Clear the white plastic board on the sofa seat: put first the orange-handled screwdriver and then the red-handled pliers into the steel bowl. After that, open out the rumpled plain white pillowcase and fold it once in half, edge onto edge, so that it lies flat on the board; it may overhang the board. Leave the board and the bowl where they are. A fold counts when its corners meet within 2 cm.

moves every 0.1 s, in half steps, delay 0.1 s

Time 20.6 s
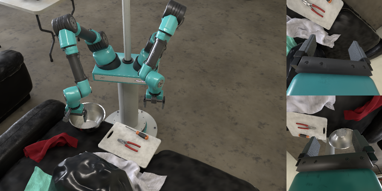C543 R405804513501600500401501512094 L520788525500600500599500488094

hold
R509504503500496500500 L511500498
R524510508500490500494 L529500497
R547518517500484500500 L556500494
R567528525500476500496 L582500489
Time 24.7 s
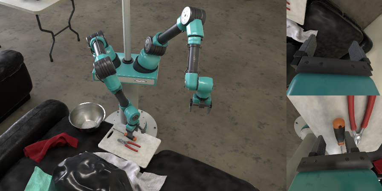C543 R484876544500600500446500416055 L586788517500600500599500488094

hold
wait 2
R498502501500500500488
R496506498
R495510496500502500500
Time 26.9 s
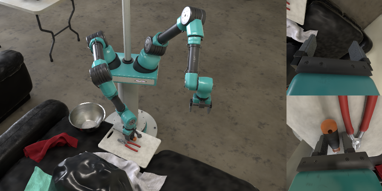C543 R480885542500600500443500418043 L586788517500600500599500488094

R500496500
hold
R500494500
hold
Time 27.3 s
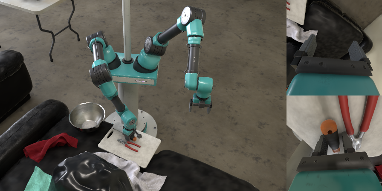C543 R480885542500600500443500418043 L586788517500600500599500488094

R500500500
hold
R500498500
R500496500
R500496500500500500476
hold
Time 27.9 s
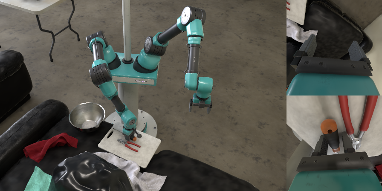C543 R480885542500600500443500418042 L586788517500600500599500488094

hold
hold
hold
hold
R496482501
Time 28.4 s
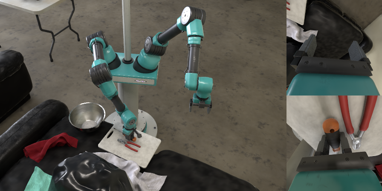C543 R480885542500600500443500418033 L586788517500600500599500488094

R491460504
R482434505
R475416509
R464404512501500502500
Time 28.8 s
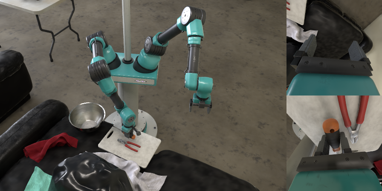C543 R477874543500600499443500418033 L586788517500600500599500488094

R455406515503500505500
R438416522507500507500
R422430530509502511500
R410450534509502513500
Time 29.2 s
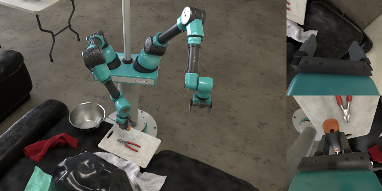C543 R466855547497600502443500418033 L586788517500600500599500488094

R402466536510500515500
R396476538511500517500
R394482539512500518500
R394484539512500518500
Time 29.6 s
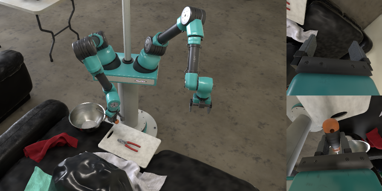C543 R445848555486599510443500418033 L586788517500600500599500488094

R392484540512500518500
R392484540512500518500
R396488538512500518500
R408506532511500517500
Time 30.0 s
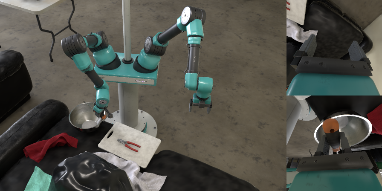C543 R422844563474595518443500418033 L586788517500600500599500488094

R422528528511500512500
R452548518506500508500
R478558510503500505500
R493560504
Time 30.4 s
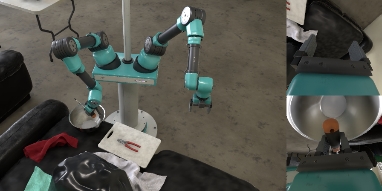C543 R408851568467591523443500418033 L586788517500600500599500488094

R498558501
R500558500
R500558500
R500558500
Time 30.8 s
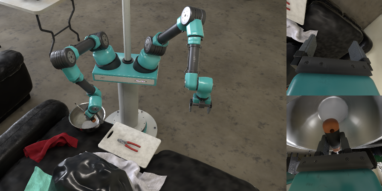C543 R408864569466591524443500418033 L586788517500600500599500488094

R500556500
R501550502
R501542502500500500512
R500524500
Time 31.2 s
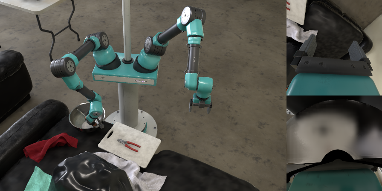C543 R408876569466591524443500418033 L586788517500600500599500488094

hold
hold
hold
hold
R500480500
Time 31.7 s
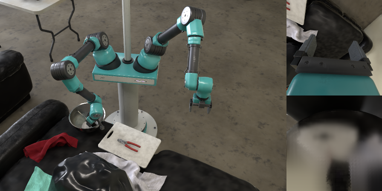C543 R408877569466591524443500418045 L586788517500600500599500488094

R499458498
R499430498
R499410498
R502396499
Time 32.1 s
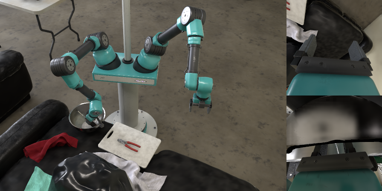C543 R408866568466591524443500418045 L586788517500600500599500488094

R507394496500500500504
R528406484498498497500
R554428469494498492507
R577460454492496488500
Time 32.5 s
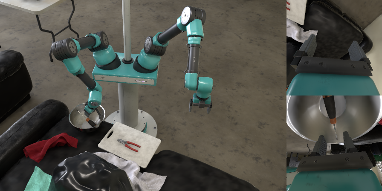C543 R412845566468592522443500418053 L586788517500600500599500488094

R591492445493494486505
R598506442492494484500
R597510443489496483505
R599510444489494483500
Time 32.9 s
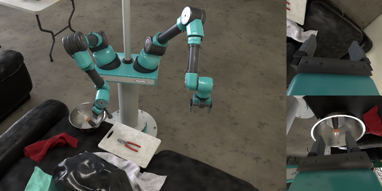C543 R432843554478596515447501415063 L586788517500600500599500488094

R598510442491494482505
R598514442491494482500
R598518442490496485504
R593530445491496487500
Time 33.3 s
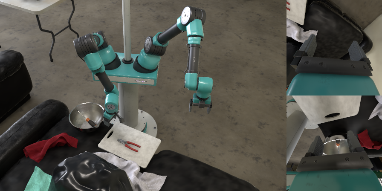C543 R453845542490599507450501413073 L586788517500600500599500488094

R588544449491496487500
R580560454493496490500
R571572458494496492503
R559582466
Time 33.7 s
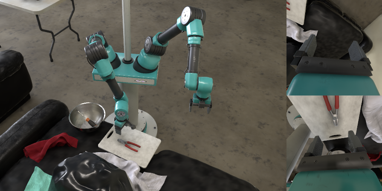C543 R472856531498600501453500412076 L586788517500600500599500488094

R546584472498500497500
R533570481
R518548488
R508526494
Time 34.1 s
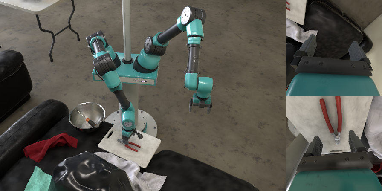C543 R481872526500600500453500412076 L586788517500600500599500488094

hold
hold
hold
R502512496
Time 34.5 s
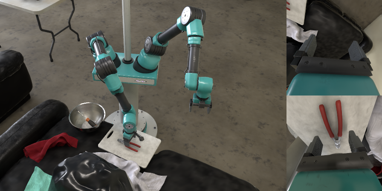C543 R482874526500600500453500412076 L586788517500600500599500488094

R503526493
R503536493
R501540494
R501538497
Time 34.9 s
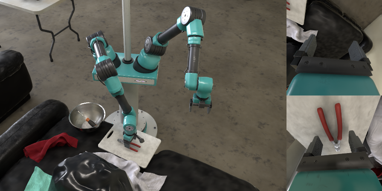C543 R482879524500600500453500412076 L586788517500600500599500488094

R502530499
R502516499
hold
hold
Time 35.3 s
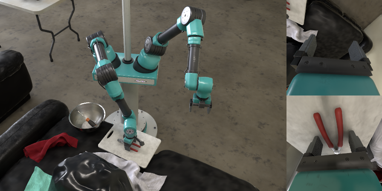C543 R482885524500600500453500412076 L586788517500600500599500488094

R498500501500500500463
hold
R500500500
hold
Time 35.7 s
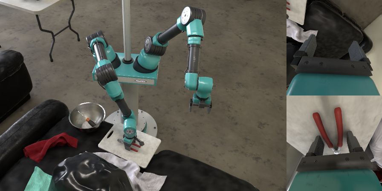C543 R482885524500600500453500412058 L586788517500600500599500488094

hold
R500500500
hold
hold
R495482503
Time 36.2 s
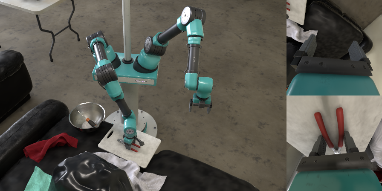C543 R482885524500600500453500412053 L586788517500600500599500488094

R490460507
R482430509
R475410517
R466402520502498499500
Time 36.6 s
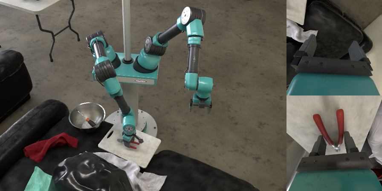C543 R480874526500600500453500412053 L586788517500600500599500488094

R454402528503496501500
R440416540504494499500
R427430549504490499500
R417452555507488500500
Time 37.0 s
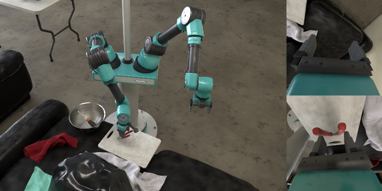C543 R468855533500600502457502410052 L586788517500600500599500488094

R410468560509486499500
R408480561509486499500
R405486563507484500500
R405486563507484500500
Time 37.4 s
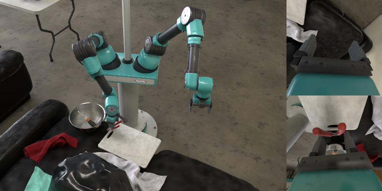C543 R449848546500600507466507406052 L586788517500600500599500488094

R406486560509486499500
R406486560509486499500
R405488563507484500500
R409492562507484500500
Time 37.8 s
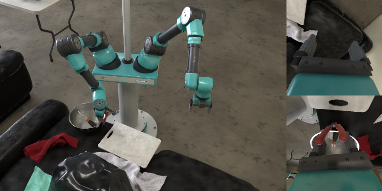C543 R428845559500599512477512403042 L586788517500600500599500488094

R415504556507486500500
R445516536504492499500
hold
hold
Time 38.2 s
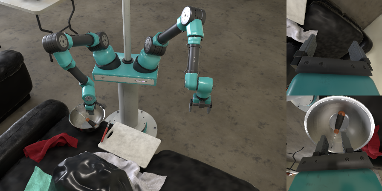C543 R414847569499599516486516402039 L586788517500600500599500488094

hold
R500500500
R500500500500500500526
R510500493498510501500
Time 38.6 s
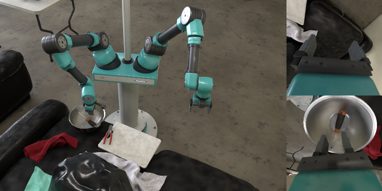C543 R414847569499599516486516402039 L586788517500600500599500488094

R521500484499526503526
R539502472499546506500
R553502460498562508509
R563502451498572511500
